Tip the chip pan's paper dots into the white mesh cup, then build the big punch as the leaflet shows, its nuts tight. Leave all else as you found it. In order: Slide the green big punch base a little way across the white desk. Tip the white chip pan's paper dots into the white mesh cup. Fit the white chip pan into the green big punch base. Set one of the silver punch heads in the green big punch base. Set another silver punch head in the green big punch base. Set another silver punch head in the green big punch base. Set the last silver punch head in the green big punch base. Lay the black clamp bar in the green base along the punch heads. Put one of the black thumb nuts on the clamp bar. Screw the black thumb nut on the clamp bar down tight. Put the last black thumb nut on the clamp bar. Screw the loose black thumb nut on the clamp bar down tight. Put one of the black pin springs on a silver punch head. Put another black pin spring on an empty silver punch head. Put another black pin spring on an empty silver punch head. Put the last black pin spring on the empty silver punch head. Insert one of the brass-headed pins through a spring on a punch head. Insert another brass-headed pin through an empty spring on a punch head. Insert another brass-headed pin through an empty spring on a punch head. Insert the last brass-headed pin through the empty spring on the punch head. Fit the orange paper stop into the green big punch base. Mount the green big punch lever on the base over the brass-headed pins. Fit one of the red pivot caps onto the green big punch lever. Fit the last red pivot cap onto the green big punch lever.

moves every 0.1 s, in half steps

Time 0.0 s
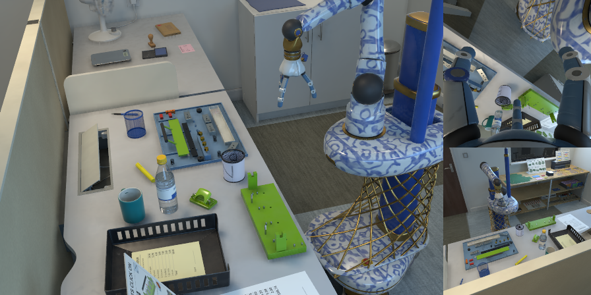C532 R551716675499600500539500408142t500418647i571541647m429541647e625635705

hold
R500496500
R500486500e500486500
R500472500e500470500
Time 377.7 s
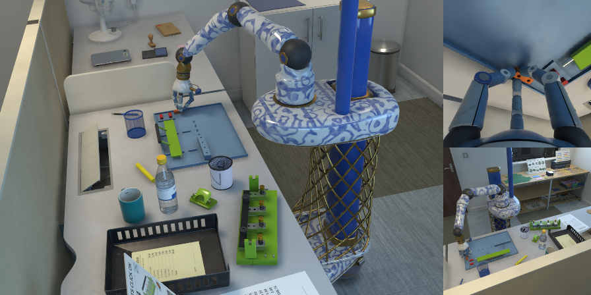C532 R438768759485599497409485461011t500488646i513507646m487507646e508657739

R519500481i494498497m505499498
R514500482
R511500487
Ri493498497
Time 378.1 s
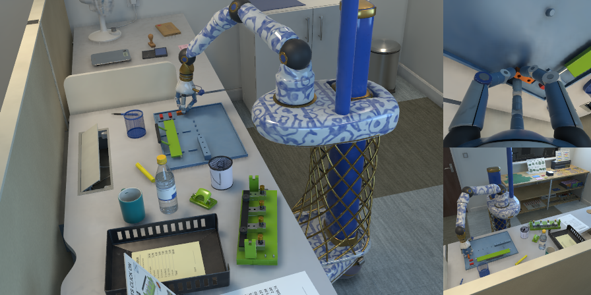C532 R441768756485599497409485461011t500488646i513507646m487508646e510654738

R500500497m506498498
hold
hold
Ri494498498m504499498
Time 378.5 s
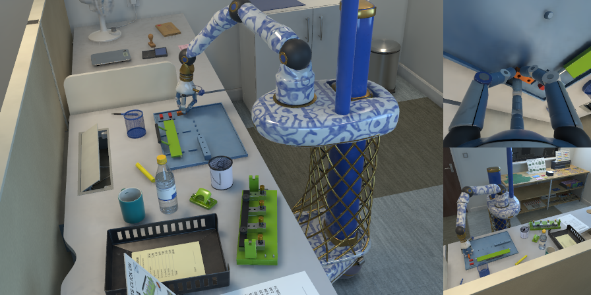C532 R441768755485599497409485461011t500488646i513507646m487508646e510654738

Rt500501500i498499500m501500500
Rt500499500i501500500m499500500
Rt500498500i501501500m499501500
Rt500498500i502501500m498501500
Rt500497500i502502500m498502500
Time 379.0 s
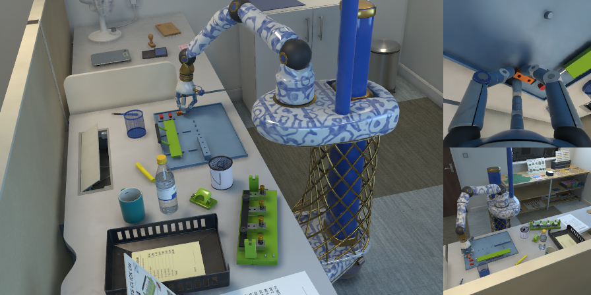C532 R441768755485599497409485461015t500486646i515507647m485508647e510654738

Rt500493500i505503500m495503500
Rt500493500i504503500m496502500
hold
hold
Rt500499501
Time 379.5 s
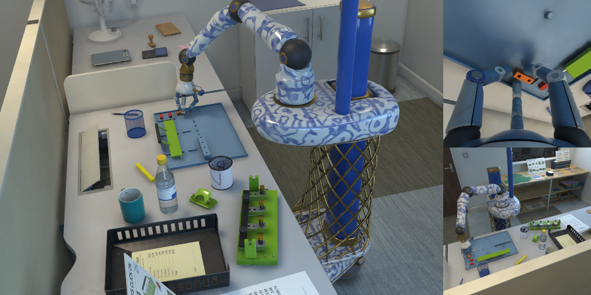C532 R441768755485599497409485461027t500478647i519511647m481511647e509654738

hold
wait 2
R500500500501506494500
R499502498500512490500
R495502496502516486500
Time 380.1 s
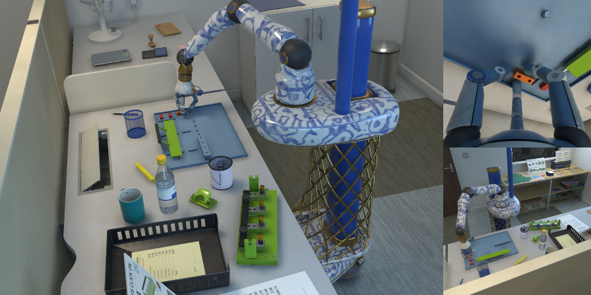C532 R441769755490599498406489467027t500478647i519511647m481511647e507654737

R494502499503518483500
R495502496501516484500
R496502498502514489500
R497500500502508493500
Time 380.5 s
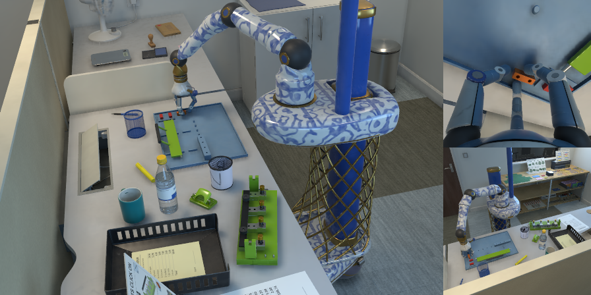C532 R440769755499600500403499477027t500478647i519511647m481511647e501656733

hold
hold
Rt500504500i497499500m503499500
Rt500506500i495498500m504498500
Rt500506500m504498500
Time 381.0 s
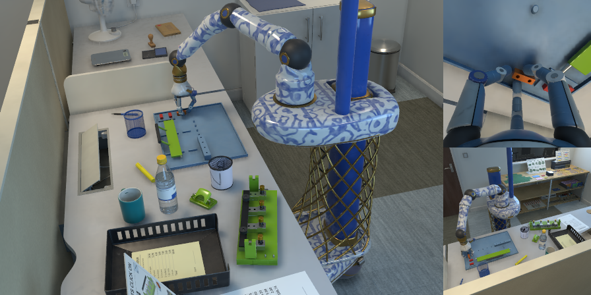C532 R440769755500600500403500478022t500482647i517510647m483510647e501657733

Rt500506500i495497500m504498500
Rt500506500i495497500m504498500
Rt500506500i495497500m504497500
Rt500502499i497498499m502499499
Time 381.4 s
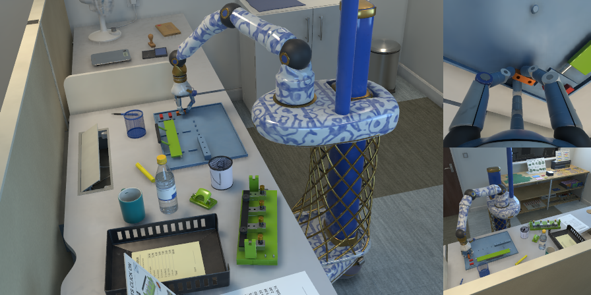C532 R440769755500600500403500478013t500488648i513508648m486508647e501656733

Rt500505497i494496496m507496496
Rt500508495i490494493m511494493
Rt500509495i488494493m512493493
Rm511494494
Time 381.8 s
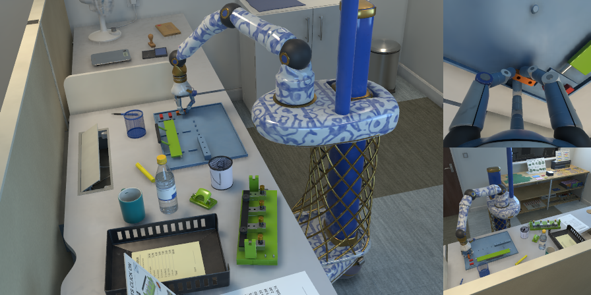C532 R440769755500600500403500478010t500489646i512507646m487508646e501657733

Rt500507496
hold
hold
R500488500
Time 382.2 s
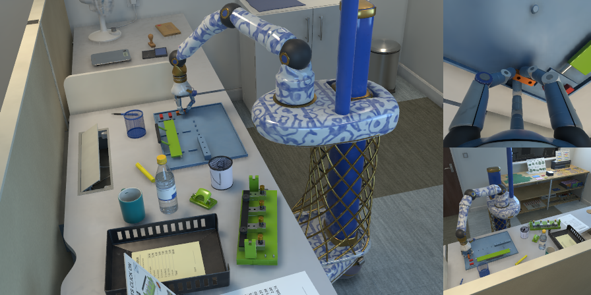C532 R440769755500600500403500478010t500489646i512507646m487508646e501657733

R500476500
R502466499
R502464499
R501474502
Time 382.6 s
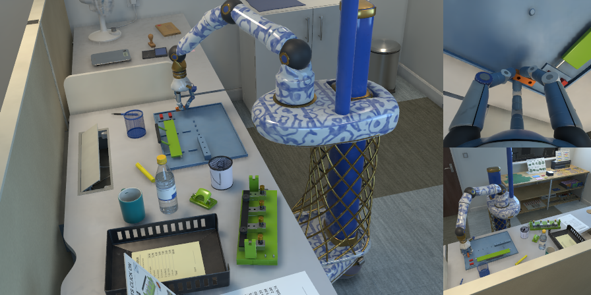C532 R440763755499600500403500477010t500489646i512507646m487508646e502652732

R500490500
hold
hold
hold
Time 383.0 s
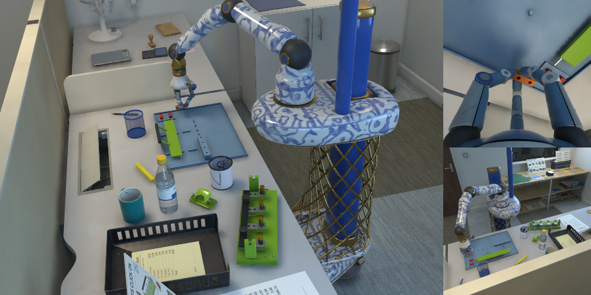C532 R440762755500600500403500478010t500489646i512507646m487507646e502651732

R500482500
R502458499
R504432492
R509420479500502500500e525440490
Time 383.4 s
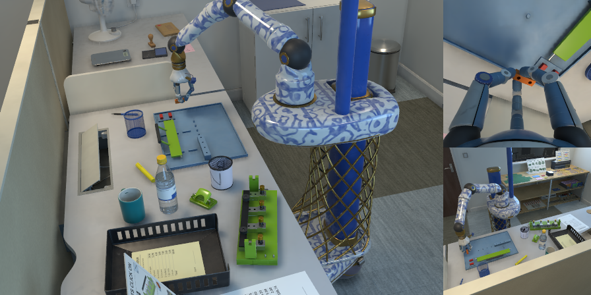C532 R440751754499600500403499478010t500489646i512507646m487507646e504645731

R518436447e524434482
R529464417499504498500
R536484397499506498500
R541494386499506498500
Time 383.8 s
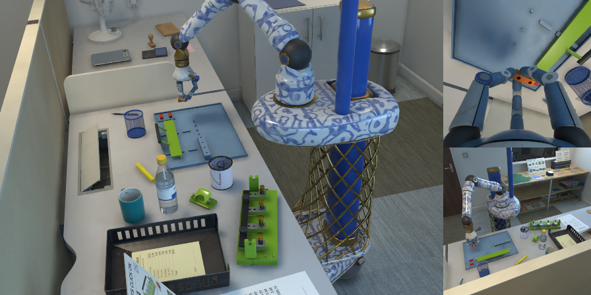C532 R447744736499600501402499481010t500489646i512507646m487507646e508630725

R543498379499506498500
R544500381499506498500
R543500382499506498500i488496494m512495494e497458448
R542500381497506500500e493462446
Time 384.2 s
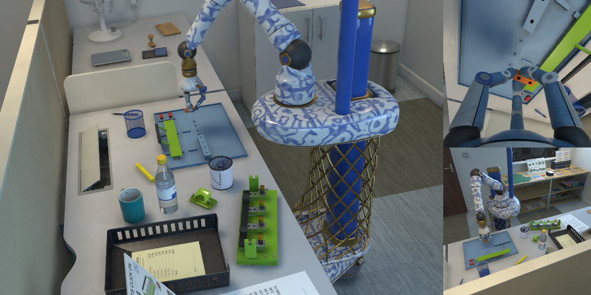C532 R456744710499600501401500485010t500489646i512507646m487507646e507619713

R542500381497506500500e490466438
R542500381499504498500e488468432
R543500382499504498500e488474429
R543500382500506500500e487476425
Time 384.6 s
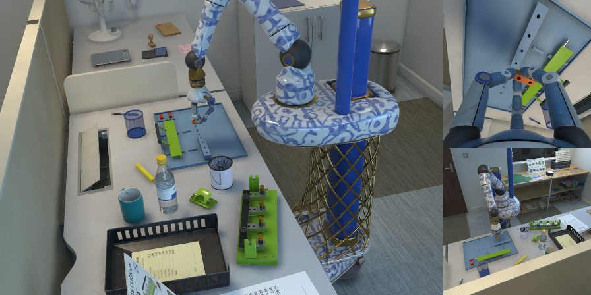C532 R465744685499600501401499489010t500489646i512507646m487507646e505612698

R543500382500506500500
R540500382499506498500
R540500382499506498500t500506498
R541500383
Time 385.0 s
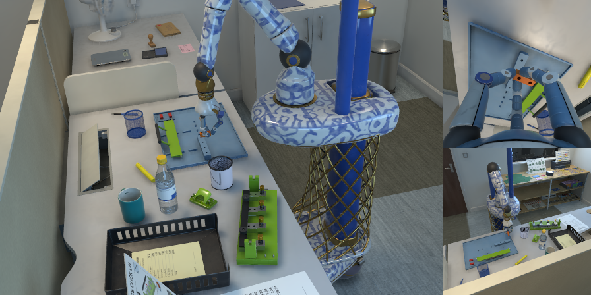C532 R473744659500600501400500493010t500490646i512507646m487507646e503608679

R541498383500504500500
R543500382500506500500
R543500382498506501500
R540500382497506500500
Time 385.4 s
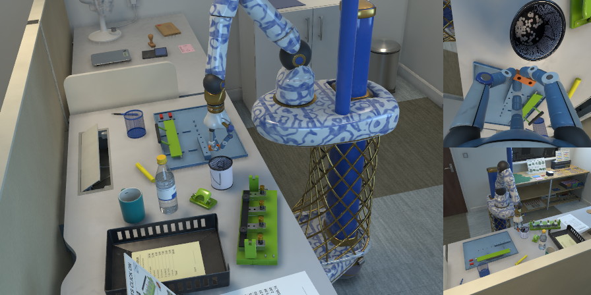C532 R482744634499600501400499497010t500490646i512507646m487507646e504607660

R540498382499506498500e509508431
R539500390500504500500e511510437
R525500432e506506461
Re502502489
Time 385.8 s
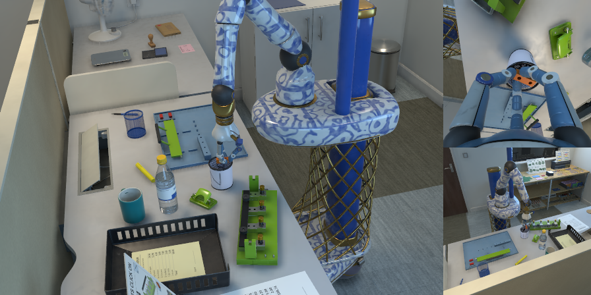C532 R489744615499600502400499500010t500490646i512507646m487507646e506608647

Rt500505497m513496493
R500500503
R504500492
R516500451500502500500
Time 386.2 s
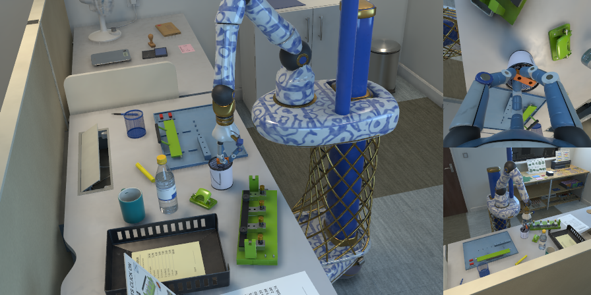C532 R490744614499600501400499500010t500490646i512507646m487508646e506608647

R530500406500504500500
R538500383500506500500
R541498383498506501500
R543498382498506501500t500504498i487496493m512496494
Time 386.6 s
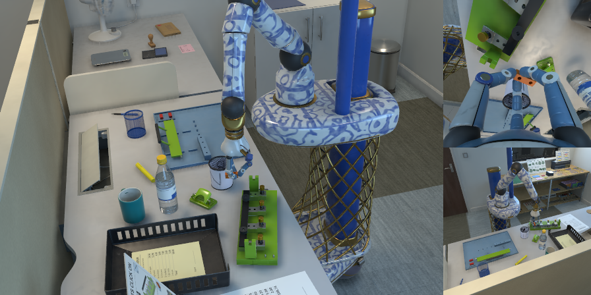C532 R498744590499600501400499504009t500490646i512507646m487508646e510612633

R541500383500506500500
R542500381500506500500
R540500382498504501500e515538439
R542500381498504501500
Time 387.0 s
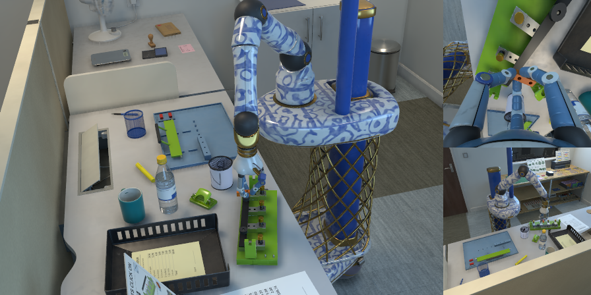C532 R507744564499600502400499508009t500490646i512507646m487507646e514620619

R540500385498506501500
R541500383497506500500
R542500381497504500500m513497494
R542500381498504501500
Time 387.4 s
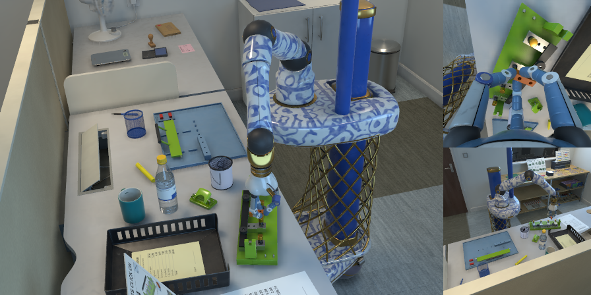C532 R516744539500600502401500512009t500490646i512507646m487507646e519632605

R540502385497506502500t500503499
R533512399
R527528421498504501500
R514550455498502501500
